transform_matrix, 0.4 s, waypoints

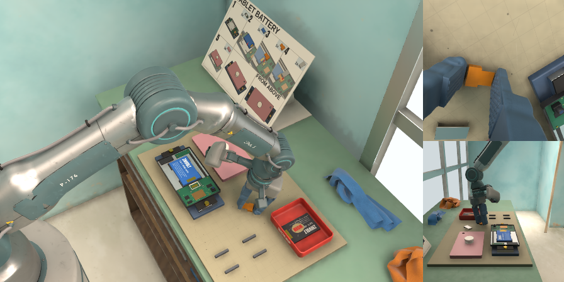R 577 -235 830, -10 25 -96, -36 89 27, 32. Base. Camera -26 -591 1885, 52 40 -75, 61 -80 -1
matrix: -0.926 -0.362 -0.104 0.577 -0.377 0.893 0.247 -0.235 0.003 0.268 -0.963 0.830; gripper: 0.032
base: 0.000 0.000 0.000

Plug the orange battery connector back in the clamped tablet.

matrix: -0.926 -0.362 -0.105 0.578 -0.377 0.893 0.248 -0.237 0.004 0.269 -0.963 0.826; gripper: 0.024
